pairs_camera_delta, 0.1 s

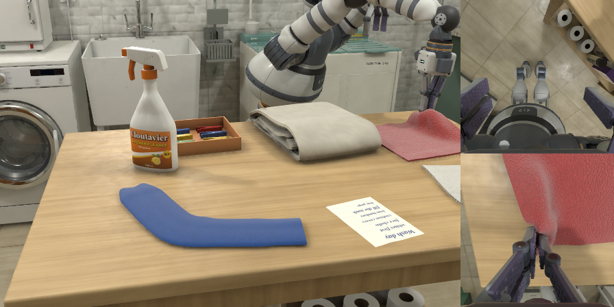R 539 -132 1305, -6 93 37, -97 3 -24, 3. L 461 -388 1535, 0 92 38, -56 32 -76, 120. Camera 1296, 0 -92 -39

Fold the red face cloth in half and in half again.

R: position x=-26 y=-23 z=-24 rotation rx=+0.2 ry=+0.1 rz=+0.3 grip=-3 | L: position x=+0 y=+0 z=+0
